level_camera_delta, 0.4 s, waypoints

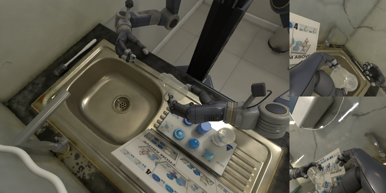R -39 466 380, 70 11 -71, -62 -40 -68, 60, tips 15 9 124, 24 84 125, 6 84 125, -9 40 66, -21 40 59. L 93 447 212, -49 36 79, 84 -4 54, 48, tips 15 -13 124, 24 -76 125, 6 -76 125, -10 -42 56, -22 -42 51. Base. Camera 835, -3 91 41, 100 4 0

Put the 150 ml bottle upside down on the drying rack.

R504516523511503493501t500500500i500500500m500500500r500501499l500500499 L525496467456526493485t501482498i499509499m500509498r500501501l501501501 B500500500
